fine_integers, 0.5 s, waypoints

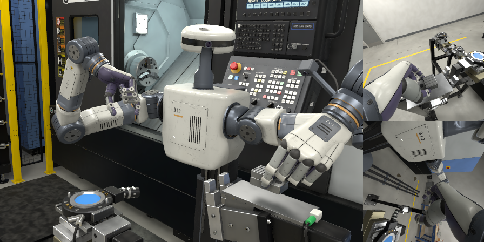R 401 -22 634, 32 55 -77, -87 49 -2, 32, tips 15 14 124, 15 79 125, 6 44 74, -10 40 66, -22 39 59. L 497 467 610, -2 -44 -90, -100 6 -1, 15, tips 17 -27 124, 17 -69 126, 6 -45 62, -10 -43 56, -22 -42 51. Camera 1008 658 830, -77 -60 -24, -62 78 5
40145,-2162,63422,-12691,21589,4334,3232,1472,1410,12427,1502,7924,12541,640,4360,7398,-998,4022,6592,-2162,3875,5935,49659,46747,60994,19028,-20272,4564,1515,1691,-2663,12411,1664,-6883,12551,639,-4473,6245,-1004,-4255,5587,-2173,-4159,5112

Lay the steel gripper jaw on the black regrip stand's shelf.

40108,-2193,63435,-12741,21561,4351,3315,1459,1426,12428,1500,7905,12540,642,4312,7391,-1011,4030,6538,-2137,3874,5933,49696,46610,59700,19023,-20274,4577,56,2112,-5958,11025,2040,-3419,11053,640,-4475,6237,-1053,-4212,5633,-2103,-4073,5178
